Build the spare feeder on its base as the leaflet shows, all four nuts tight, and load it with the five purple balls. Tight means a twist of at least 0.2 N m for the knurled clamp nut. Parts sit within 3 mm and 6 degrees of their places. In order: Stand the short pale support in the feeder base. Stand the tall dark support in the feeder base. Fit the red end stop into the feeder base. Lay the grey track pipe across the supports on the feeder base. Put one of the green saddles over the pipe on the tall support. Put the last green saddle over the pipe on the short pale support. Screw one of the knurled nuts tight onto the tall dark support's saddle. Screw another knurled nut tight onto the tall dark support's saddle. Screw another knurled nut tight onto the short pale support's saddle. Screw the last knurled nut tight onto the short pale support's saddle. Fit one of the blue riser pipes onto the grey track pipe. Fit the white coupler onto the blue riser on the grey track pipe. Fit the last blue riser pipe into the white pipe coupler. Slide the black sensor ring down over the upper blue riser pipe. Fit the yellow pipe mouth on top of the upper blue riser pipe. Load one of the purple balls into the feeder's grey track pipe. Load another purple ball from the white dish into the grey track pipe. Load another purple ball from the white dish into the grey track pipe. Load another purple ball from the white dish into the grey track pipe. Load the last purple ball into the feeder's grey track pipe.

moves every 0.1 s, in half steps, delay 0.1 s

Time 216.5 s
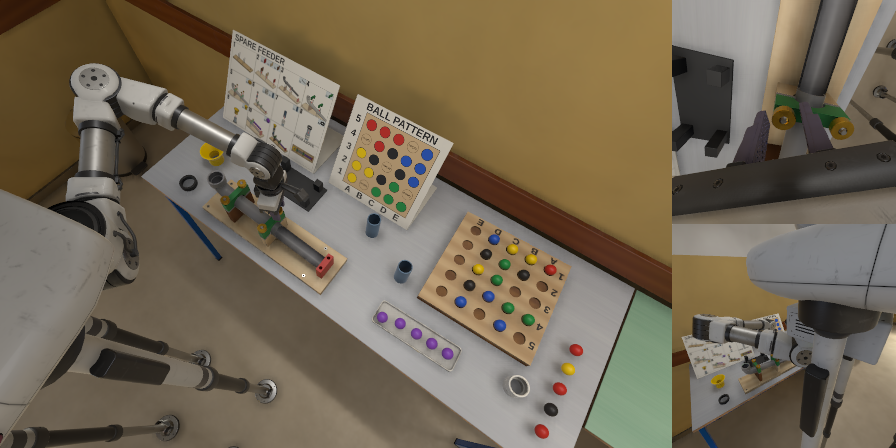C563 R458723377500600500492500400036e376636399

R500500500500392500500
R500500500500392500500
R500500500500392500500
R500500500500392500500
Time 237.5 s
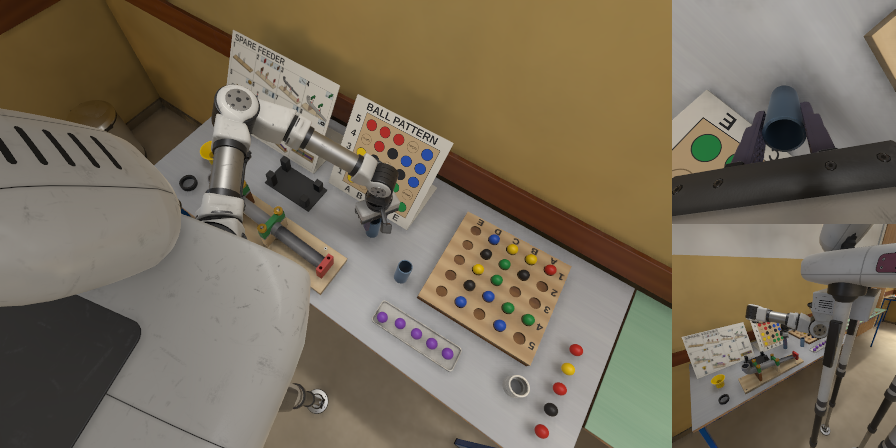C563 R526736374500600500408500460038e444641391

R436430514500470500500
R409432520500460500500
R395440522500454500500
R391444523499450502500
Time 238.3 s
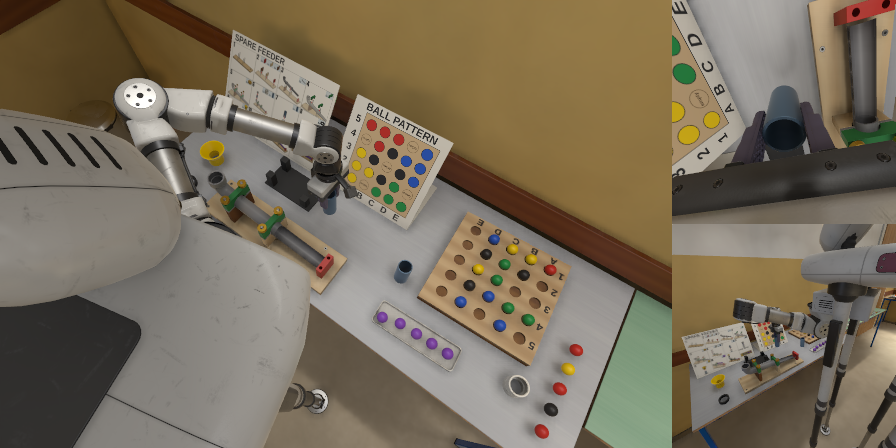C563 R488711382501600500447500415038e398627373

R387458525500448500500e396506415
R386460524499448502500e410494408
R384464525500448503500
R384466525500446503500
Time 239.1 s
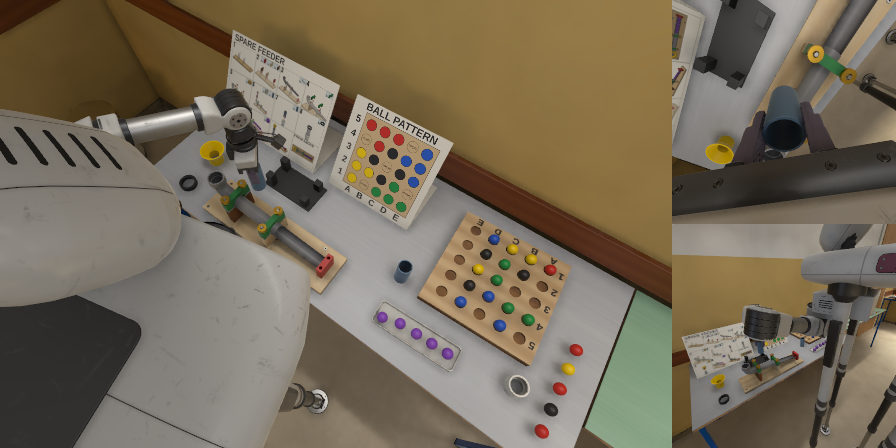C563 R442697391501600500517500402038e369626338

R384484525499448502500e477500434
R398494521500454503500
R414504519502460501500
R444516513502474501500
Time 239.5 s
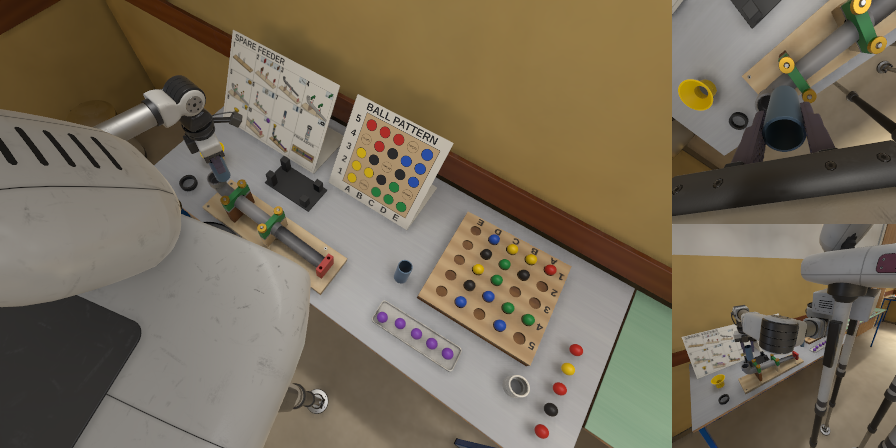C563 R416693396500600500555500417038e363628322

R474522507500488500500
R493516502
hold
R500502500
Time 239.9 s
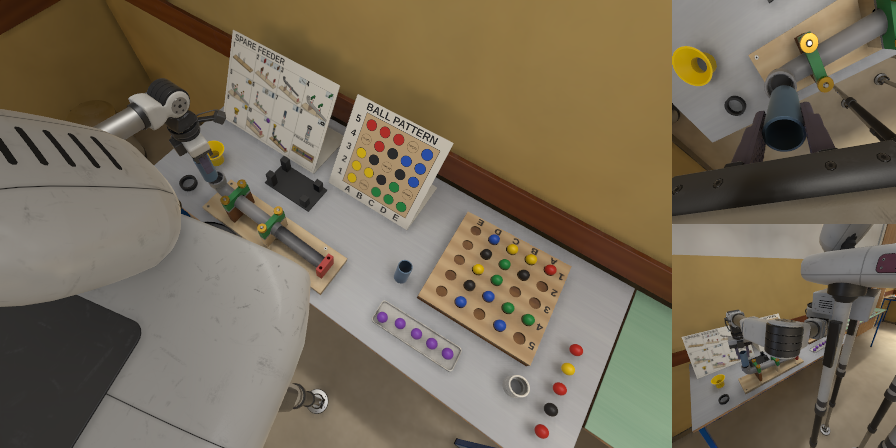C563 R411697398501600500562500422038e362629321

hold
R500500500
hold
R502500501
R505504504
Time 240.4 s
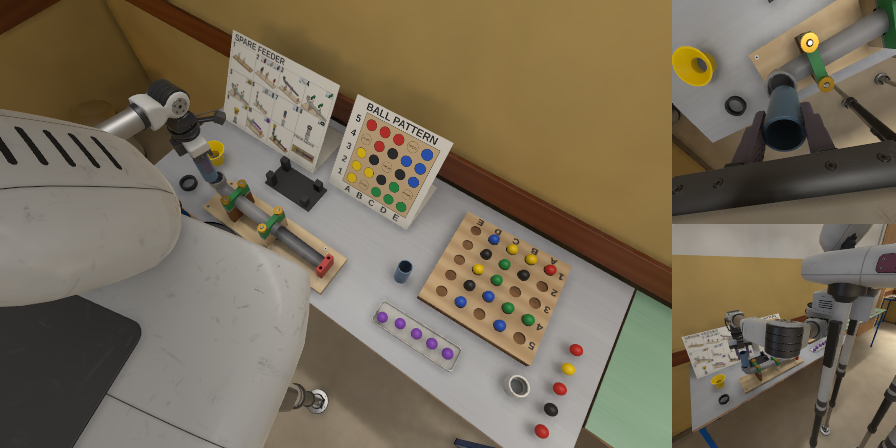C563 R411697398500600500562500422038e362630321

R505508507
R505508507
R505508507502498501500
R506508505
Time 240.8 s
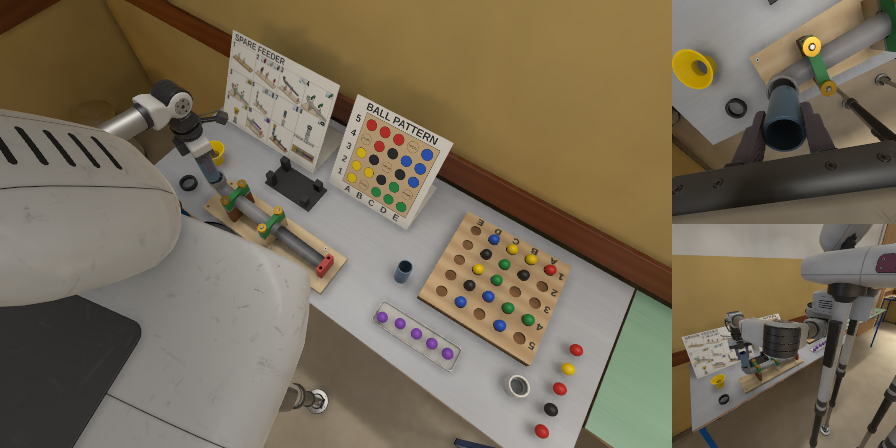C563 R412699399500600500562500422038e363630323

R506510505
R505510504
R502510501
R500510500
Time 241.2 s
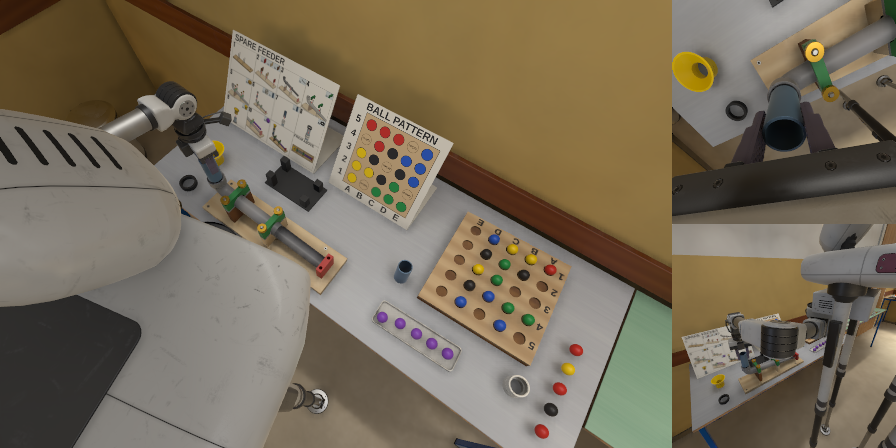C563 R413701400500600501563501422038e363631325

R500512500
R500512500
R500512500
R500512500
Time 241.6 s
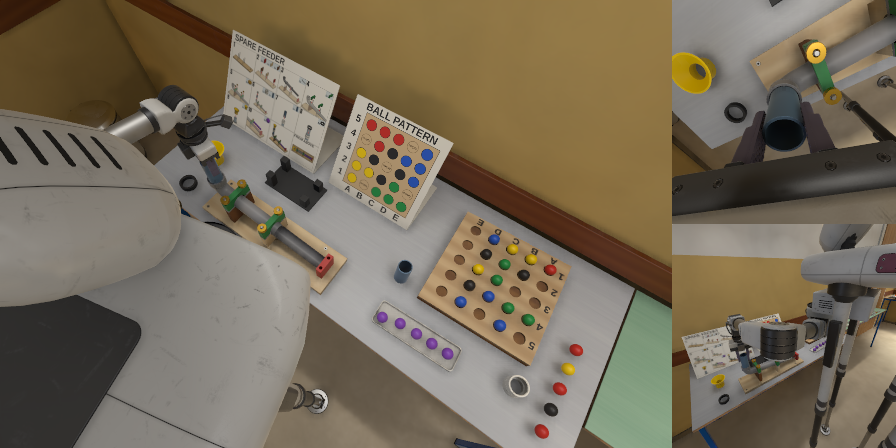C563 R413703400500600501563501422038e363632325

R500512500
R500512500
R500510500
R500510500
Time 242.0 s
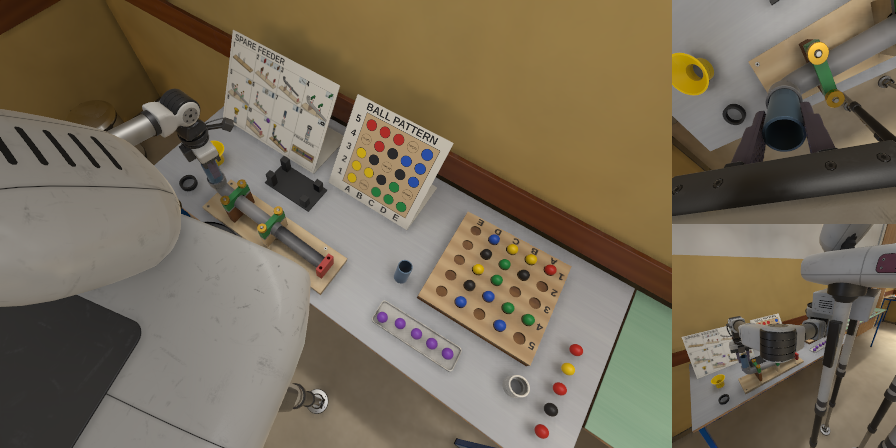C563 R412706400500600501563501422038e362633325

R500510500
R500500500
hold
hold
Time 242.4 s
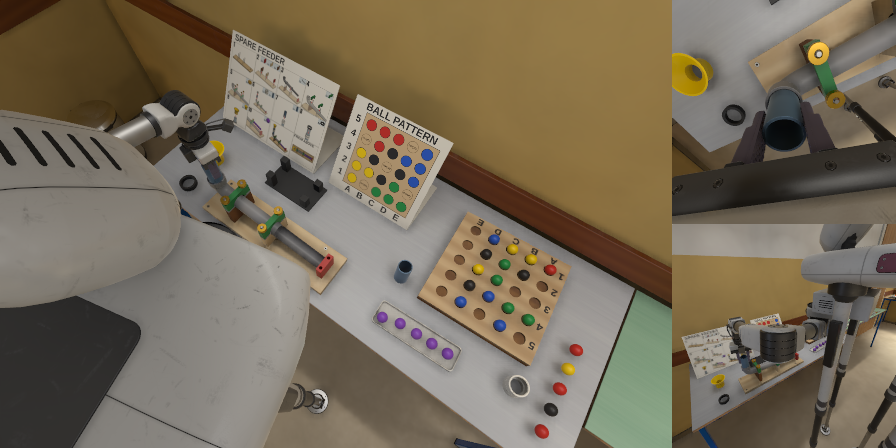C563 R412706400500600501563501422038e362633325

hold
hold
hold
R500500500500500500520
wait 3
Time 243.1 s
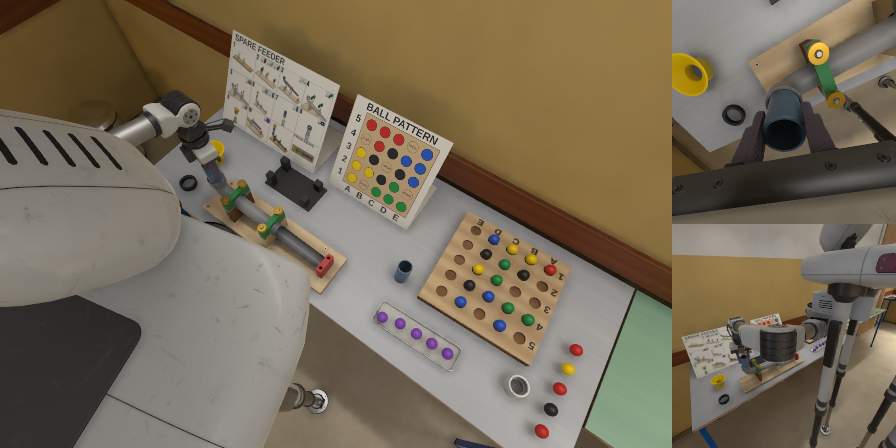C563 R412706400500600501563501422045e362633325

R500498500
R500482500
R500462500499500502510
R504434498
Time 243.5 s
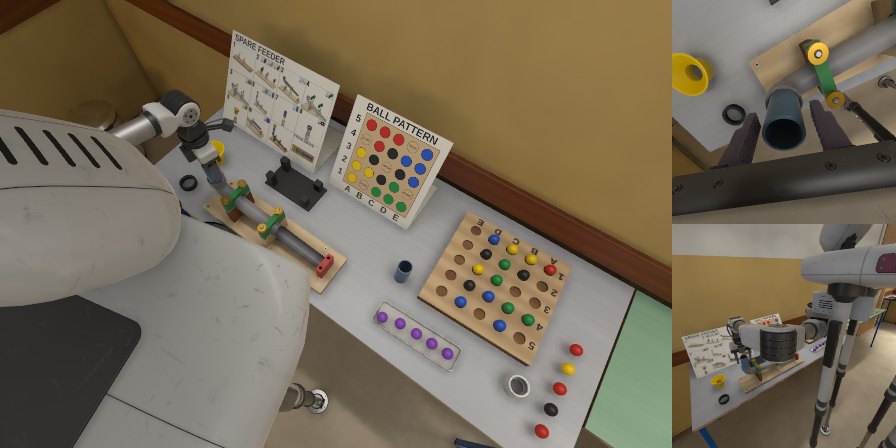C563 R413703400500600501563501422065e363631325

R512418495
R540428484
R573456470
R600488459e507512538
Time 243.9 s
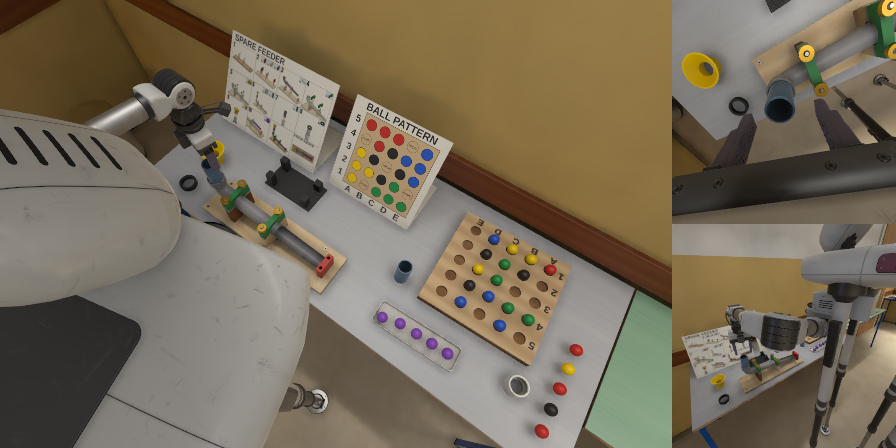C563 R418689397499600500563501422068e365624325

R614512452e507522550
R618524450e518512562
R616526446e531492568
R617526445e539486575
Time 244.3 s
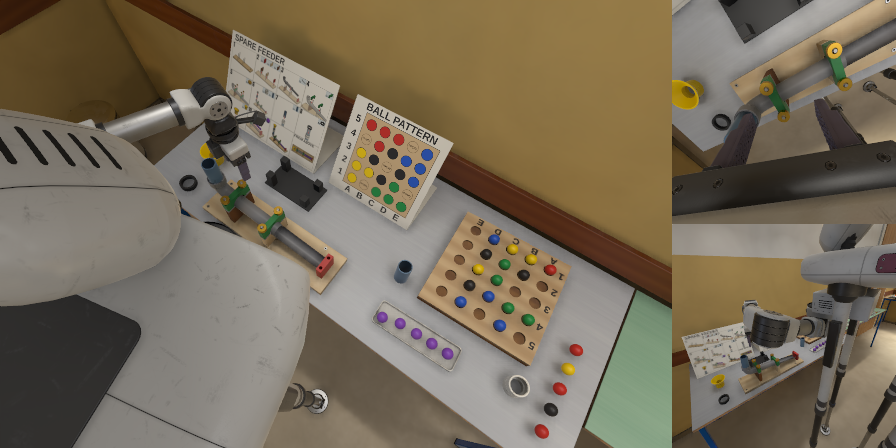C563 R442691388499600500563501422068e369626338

R616528443e547500587
R614526442500500497500e552526596
R614526442e570518601
R613526441e589498599
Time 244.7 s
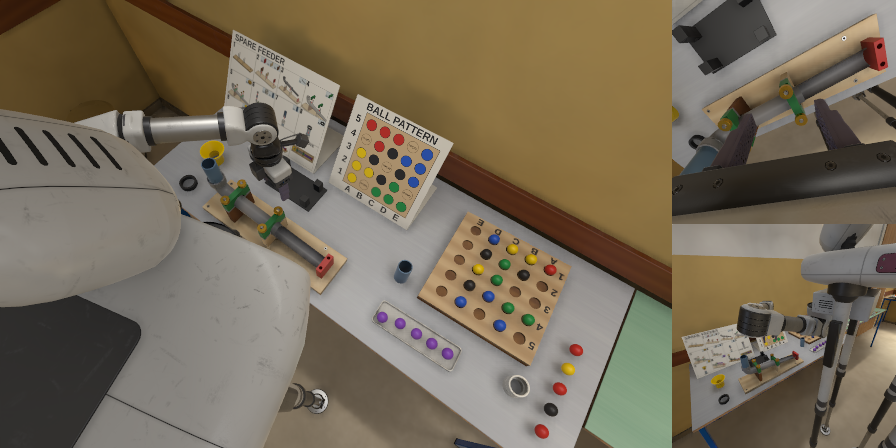C563 R466697376499600500563500422068e381627358

R611528437e606488595
R612526435e620492591
R611526434
R609526433
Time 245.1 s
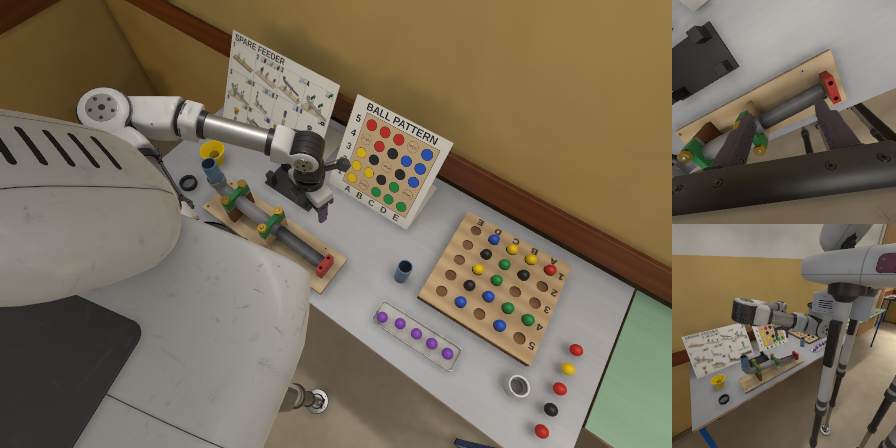C563 R487702364499600500563500422068e399625373

R606526433
R608526431
R606526430
R607526428
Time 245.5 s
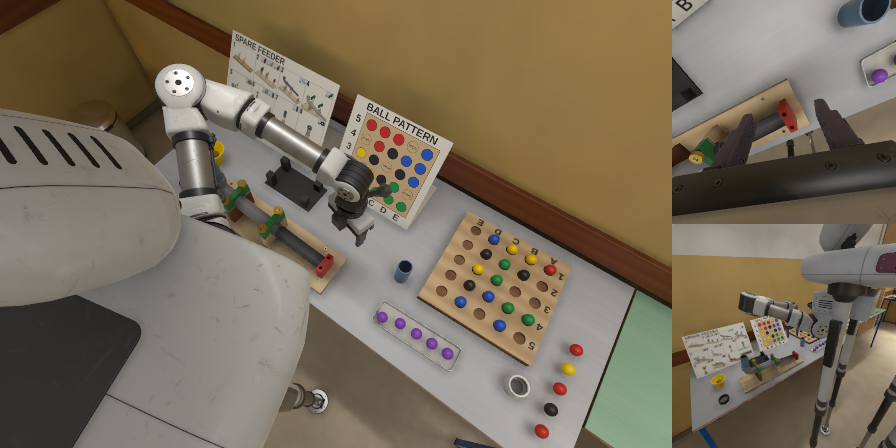C563 R513708348499600500563500422068e439626387

R606526427
R604526426
R603526425
R601528423501502498500
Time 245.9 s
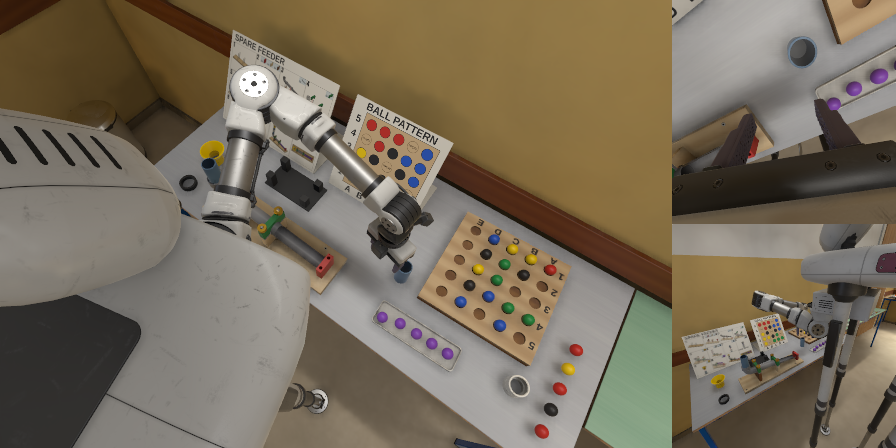C563 R533713335499600500563500422068e464629387

R601528420
R600526419
R600526419
R600526419
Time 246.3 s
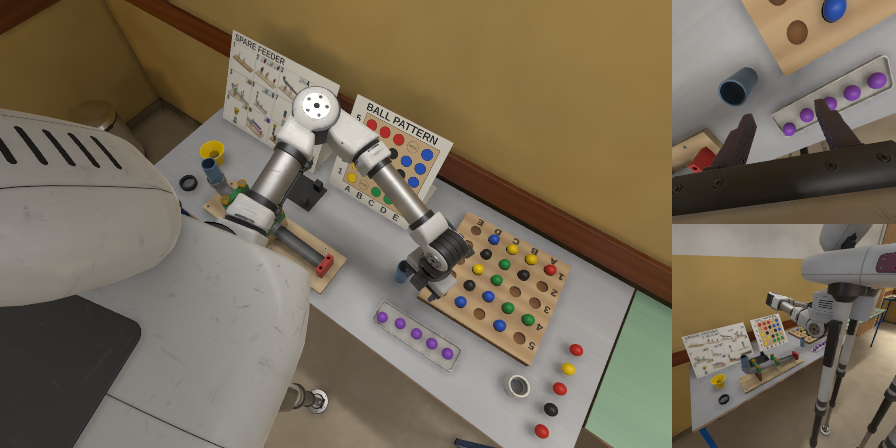C563 R554719318499600500562501422068e492635378

R598528418
R598526418
R597526417
R595526415
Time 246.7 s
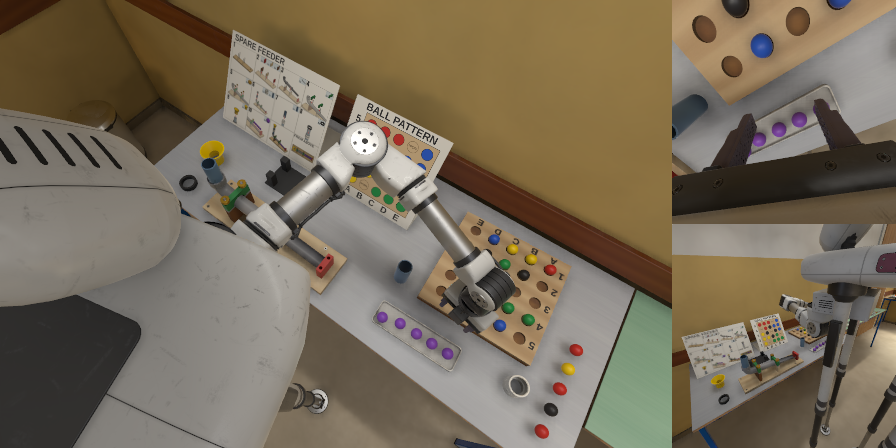C563 R577725298499600500562501422068e518644357

R595528415
R593528414
R592526416
R584522422
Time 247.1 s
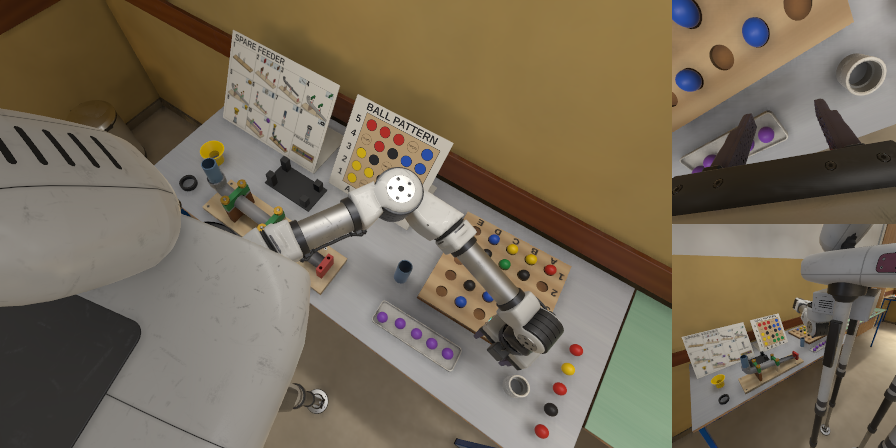C563 R594730282499600500562501422068e529650340

R572520433
R551514452
R533508470501500498500
R517504489
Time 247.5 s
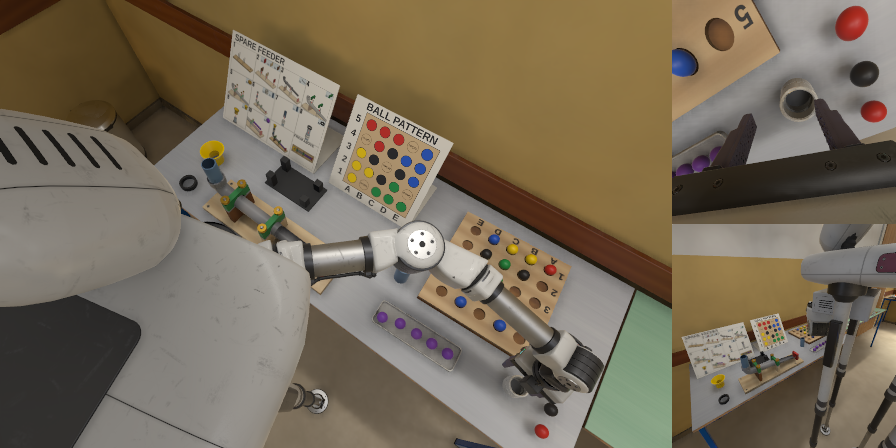C563 R610734267499600500562500422068e537658315

hold
R503500503
hold
R500500500
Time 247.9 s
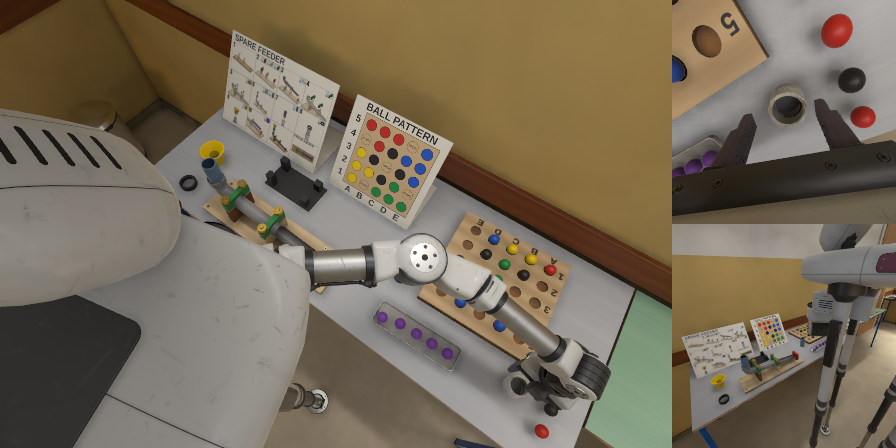C563 R611735266500600500562501422068e537658314

R497512495
R493526489
R491542489
R494550495
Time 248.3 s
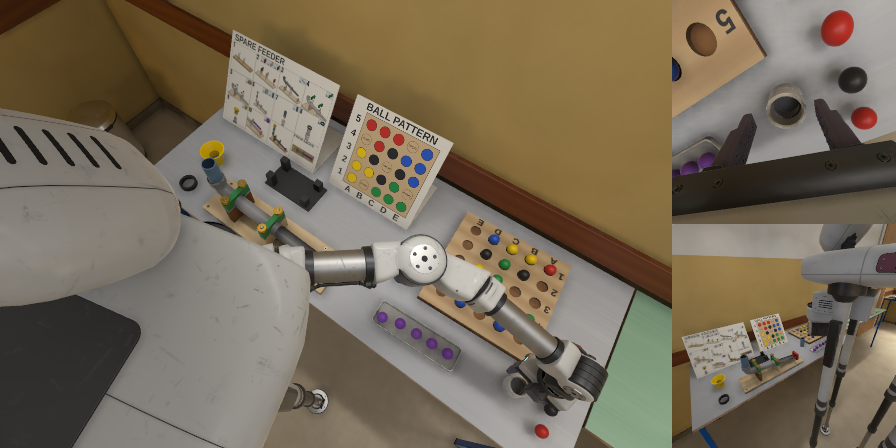C563 R611737265500600500562500422068e537660313

R498546499
R500534500
R500518500
R500506500
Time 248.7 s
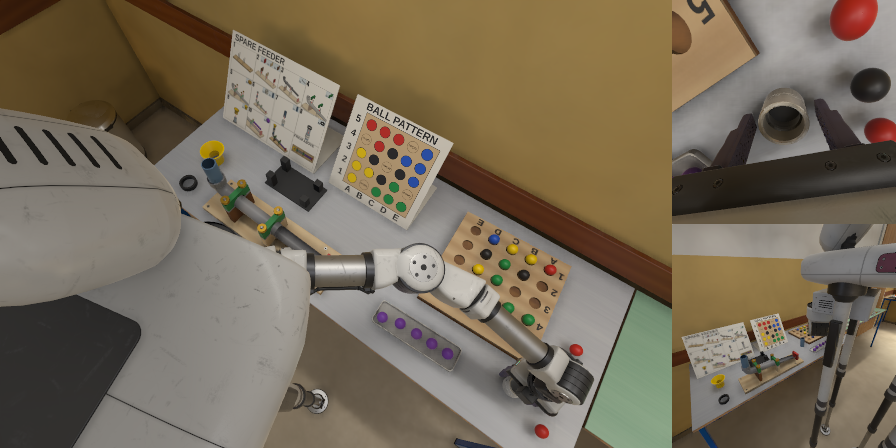C563 R610746264500600500562500422068e537665311

hold
R500500500498500499460
R500500500498500499460
R500500500500500500460
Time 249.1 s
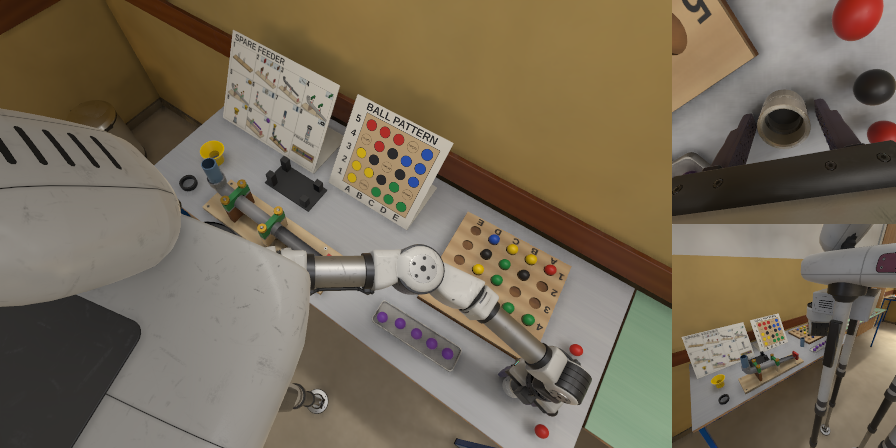C563 R610747264500600500562500422068e536665311

hold
hold
R500500500500500500460
R500500500500500500490
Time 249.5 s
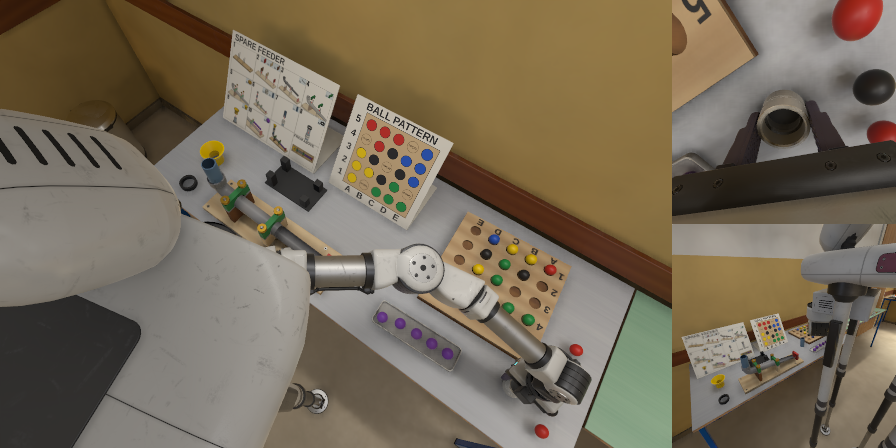C563 R610747264500600500562500422049e536665311

R500500500500500500490
R500500500500500500490
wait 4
R499482502
R495462506
R473450529500498500500
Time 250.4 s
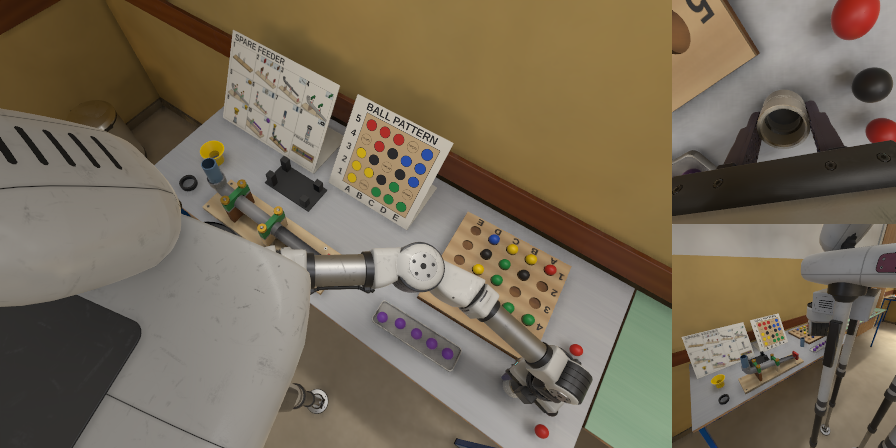C563 R610744265500600500562500422049e536663313

R448450556
R426456579499496502500
R412464588499496502500
R406470593499496502500
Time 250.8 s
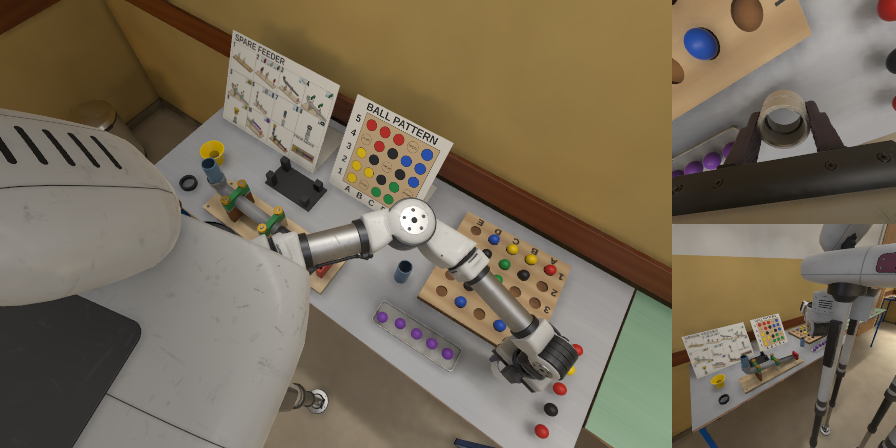C563 R598735276501600500564499423049e533655330

R403470593500496503500
R403470591500496503500
R403470591500496503500
R401470589499496502500
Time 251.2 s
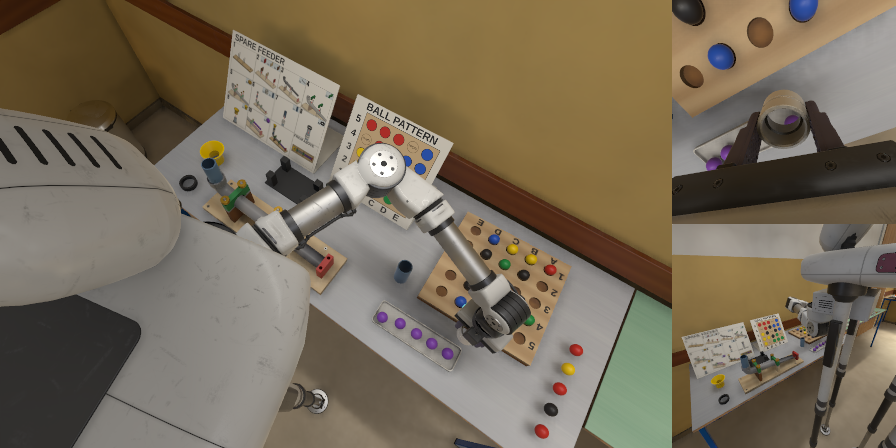C563 R575728298501600500566500425049e515644360

R401470586499496502500
R399470585499496502500
R398468584500494503500e390468572
R396468583
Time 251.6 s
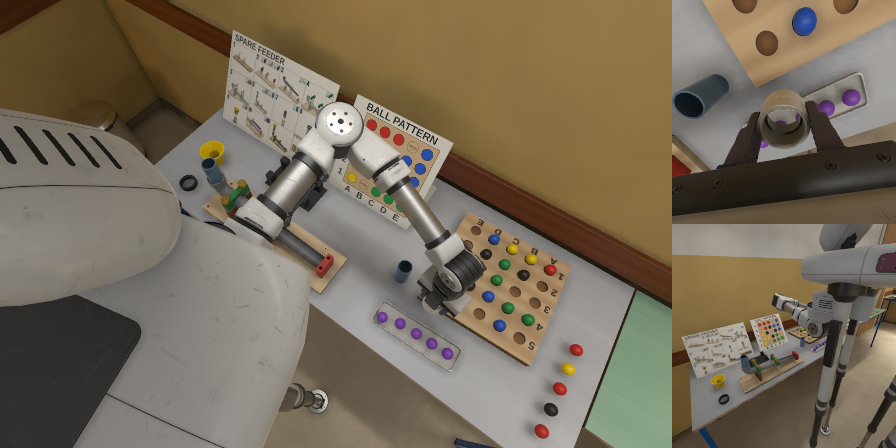C563 R554722315501600500569499427049e494636377

R398470581502496501500
R396470580500496500500
R395470579500496500500
R393470577499496502500
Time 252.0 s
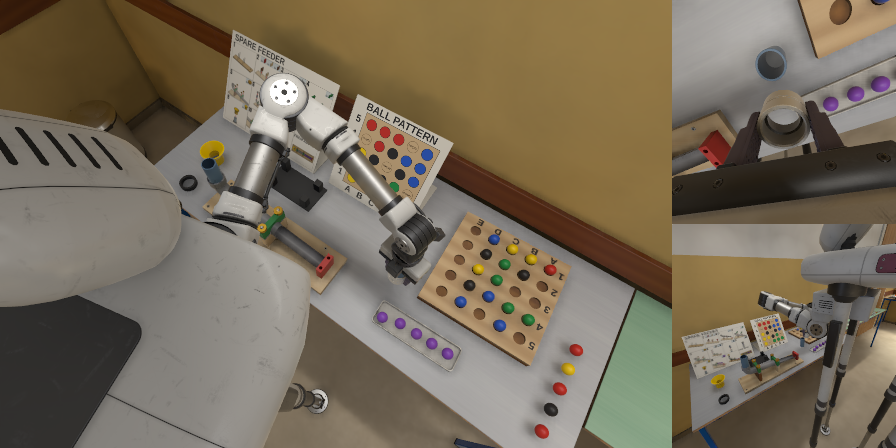C563 R532716332501600500571499429049e466629387

R394470576500496503500
R393470574500496503500e337506504
R393470574500496500500e327522491
R390470572500496500500e327512469
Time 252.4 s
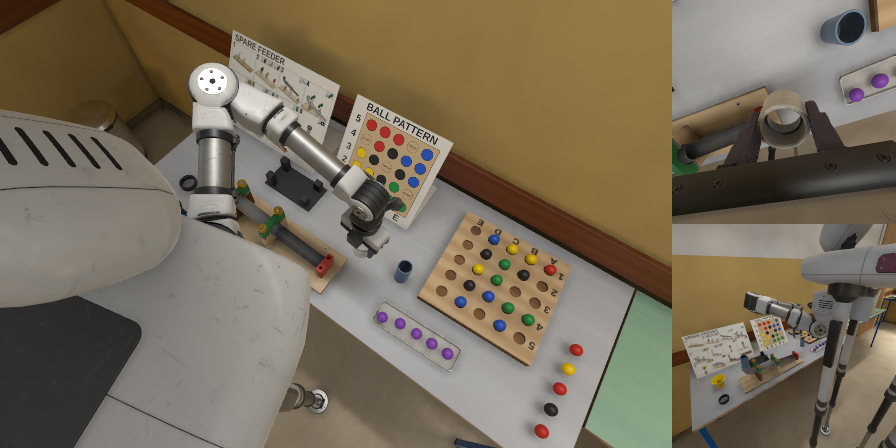C563 R510710347500600500573499431049e431629387

R388470571502496501500e335496447
R388470568502496501500
R388472568500494500500
R386472566
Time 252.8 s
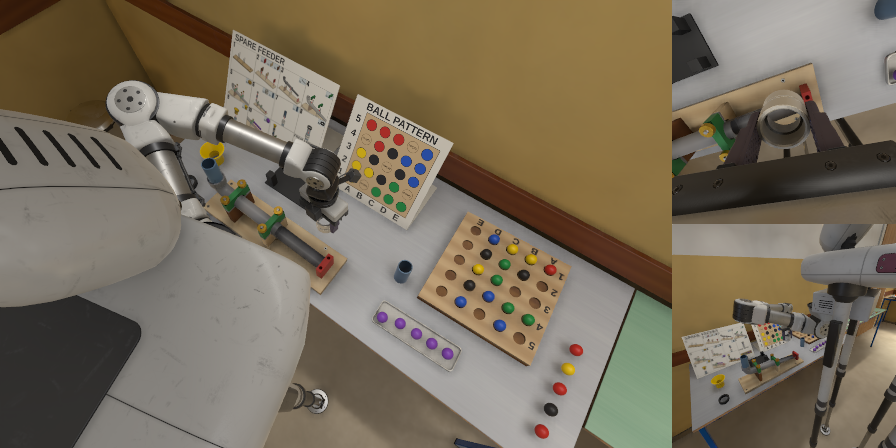C563 R489704360501600500574500433049e405628378

R388470565500496503500
R387470562500496503500
R386472561499496502500e412516397
R383472561500496500500e426520398
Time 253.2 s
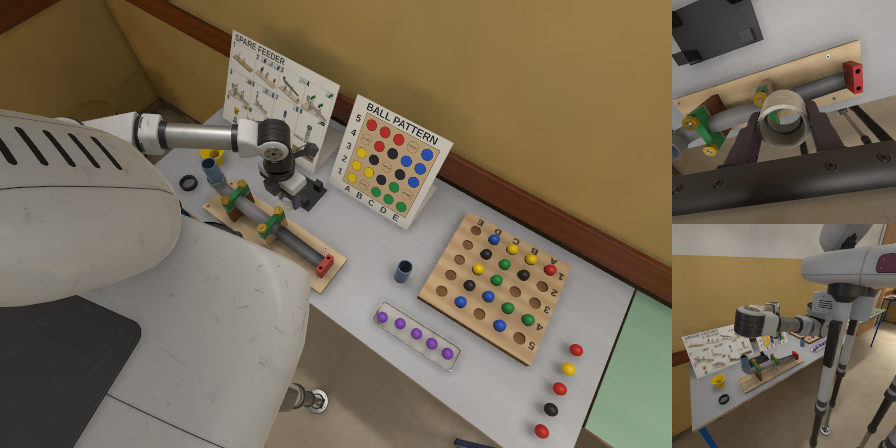C563 R465698373500600500576500435049e379629356

R383470558502494501500e442518407
R383470558e456512416
R383472558499496502500
R383472555499496502500
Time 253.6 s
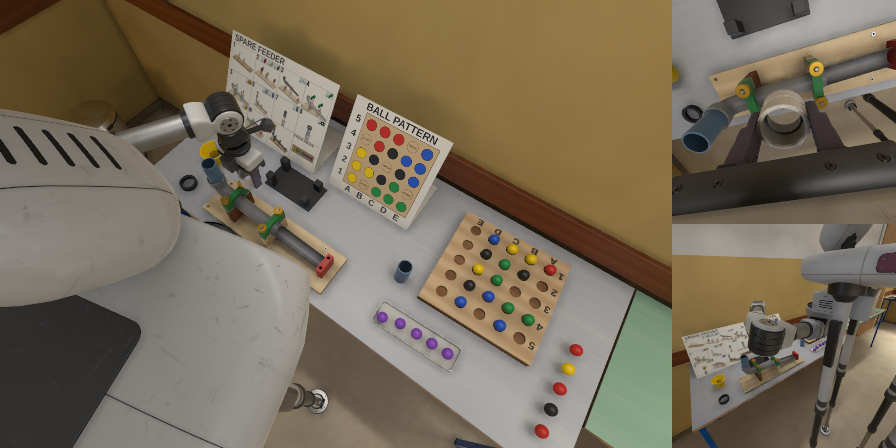C563 R437691386501600500578499438049e365633332

R382474553500496503500e485486443
R393482546502496501500
R410492539
R441508526500498500500
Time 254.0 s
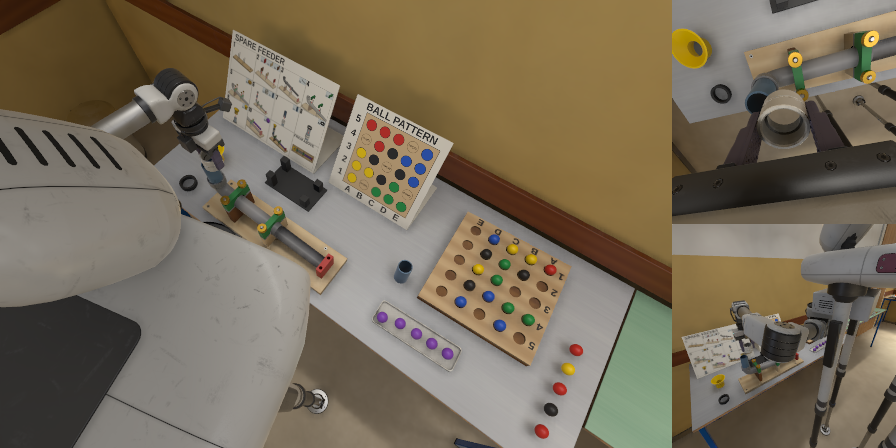C563 R417687395501600500580499440049e362632323

R469518515
R489516507
hold
hold
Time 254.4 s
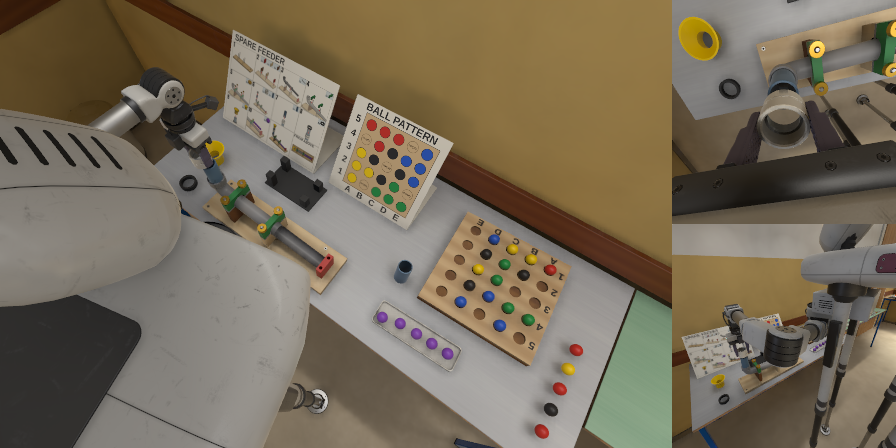C563 R410690398501600500580499440049e361634321

hold
R502502501
R505504504502500501500
R506506505
R506508505
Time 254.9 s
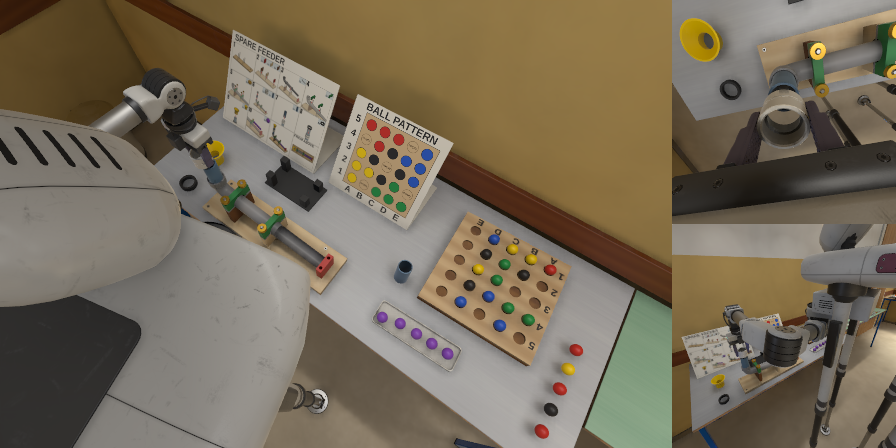C563 R411690398500600501580500440049e361634322

R505510504
R505510504
R505510504
R503510503
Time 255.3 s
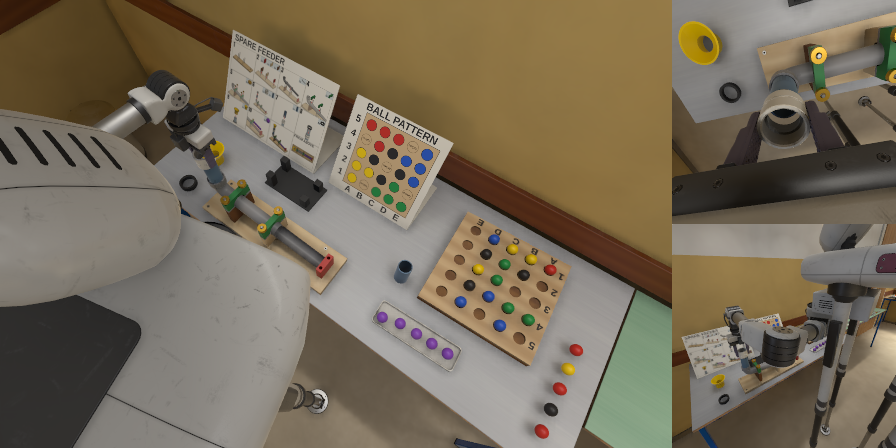C563 R412693399500600500580500440049e362635324

R502512501
R502512501
R502512501
R500512500
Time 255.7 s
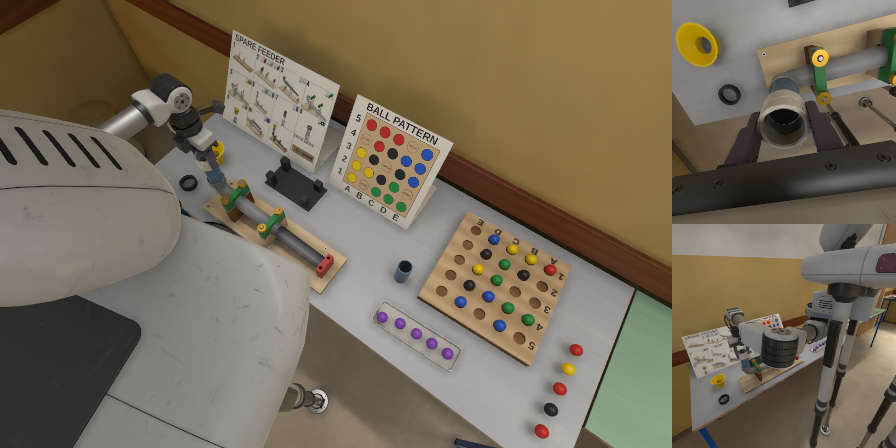C563 R412695399500600501580501440049e361636324

R501512498
R500510500
R500510500
R500512500
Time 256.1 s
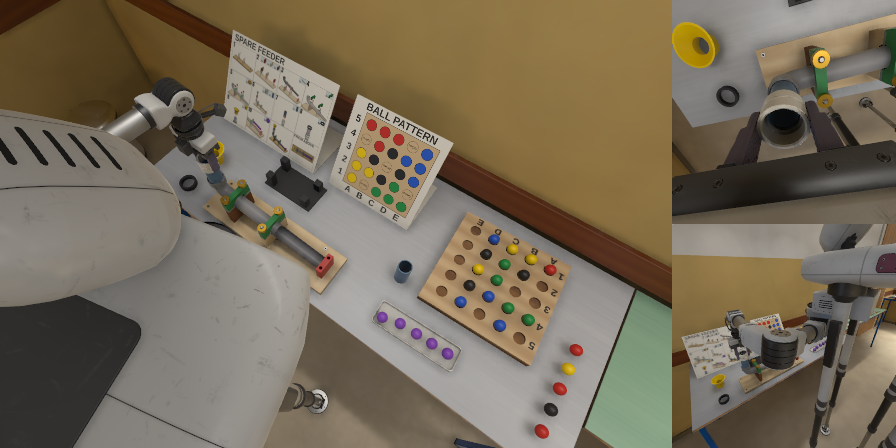C563 R412698399500600501580500440049e361637325

R500512500
R500510500
R500500500
hold
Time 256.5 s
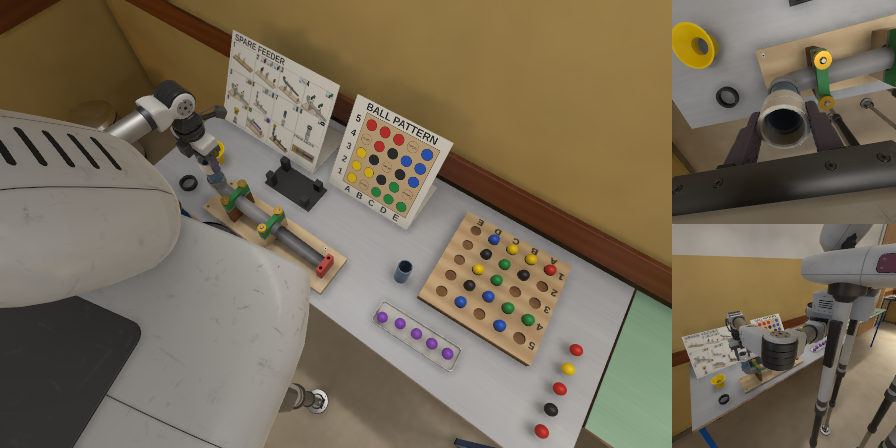C563 R412699399500600501580501440049e361638324

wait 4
R500500500500500500519
hold
hold
hold
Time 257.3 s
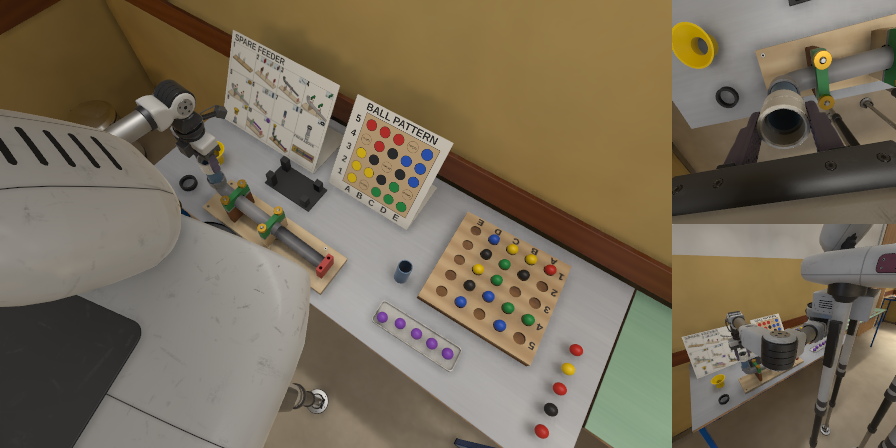C563 R412699399500600501580501440055e361638325

hold
hold
R500498500
R500482500
R501464498500500500490
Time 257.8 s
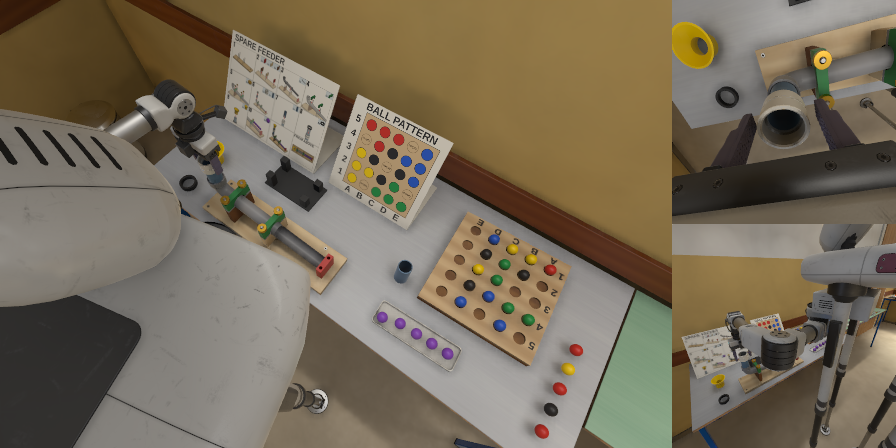C563 R412699399500600501580501440068e361638325

R507450495
R518444491
R551460477
R585484462
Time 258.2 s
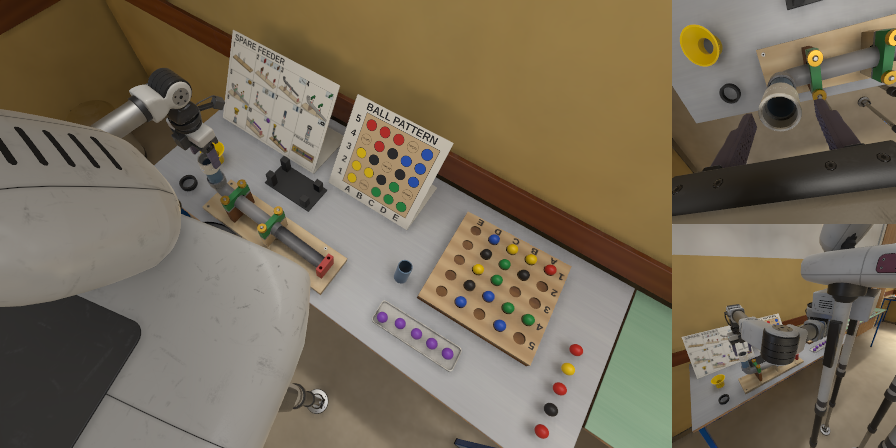C563 R415688398500600501580501441059e363632325

R605502450
R613510446
R617516445
R617520445
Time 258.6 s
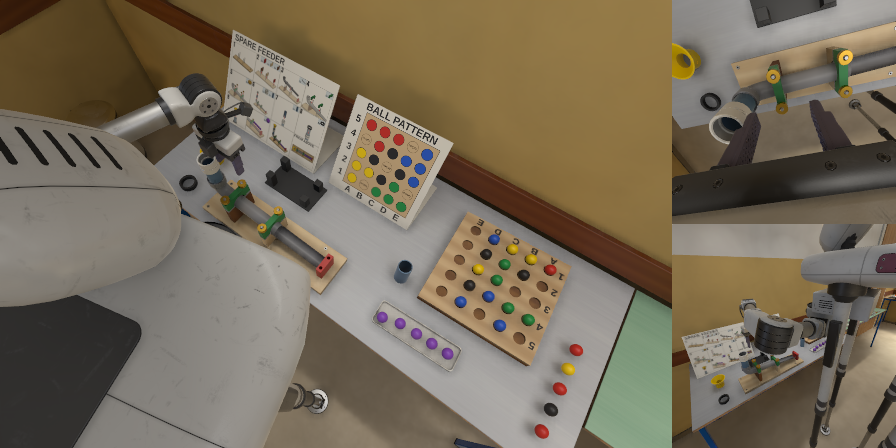C563 R437688388499600501580501440058e367627334

R617524445
R617526445
R616526446e568496599
R616528446e576524611
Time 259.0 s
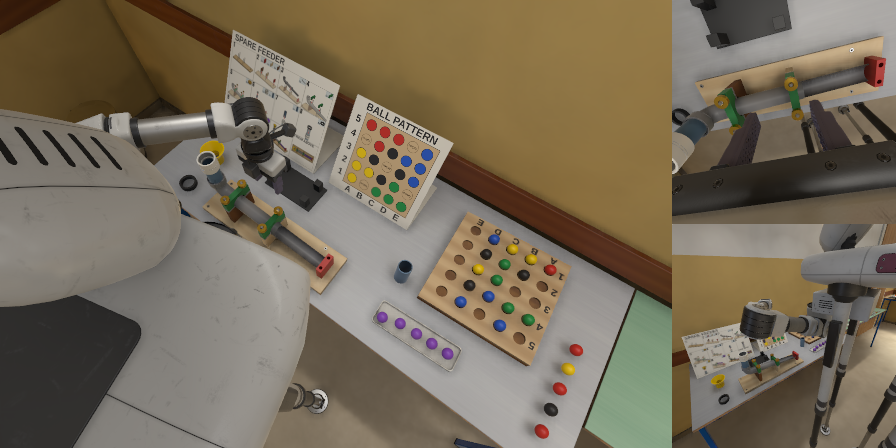C563 R459693378499600500580501441058e375624347

R616532446e593524613
R616534446e611506604
R615534445e629496593
R613536446
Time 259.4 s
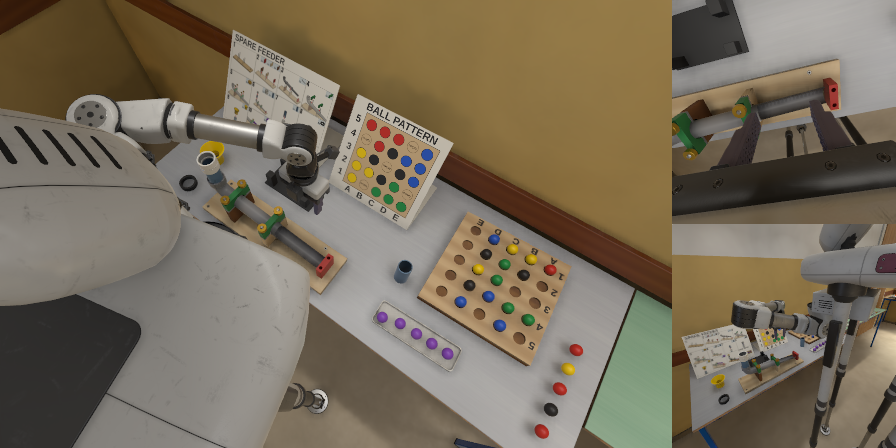C563 R484699367499600500580501441058e395627370

R612538448
R613540449
R613542446
R612544448
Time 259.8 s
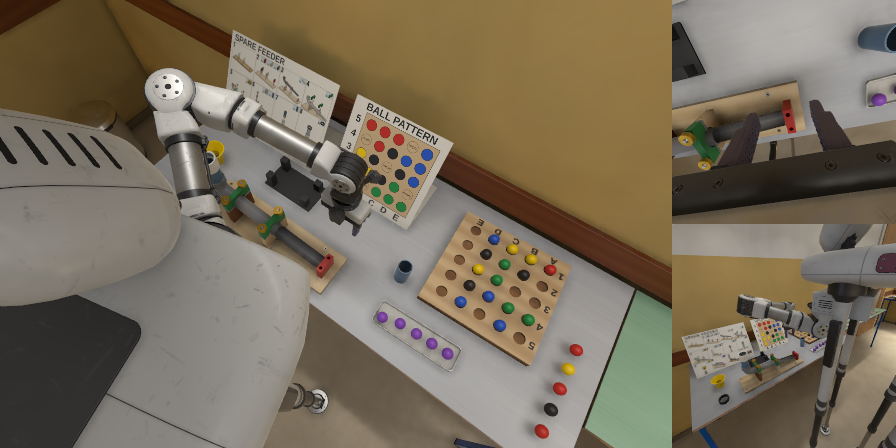C563 R510709354499600500580501441058e434628388

R611546449
R611546449
R598542455
R585538462
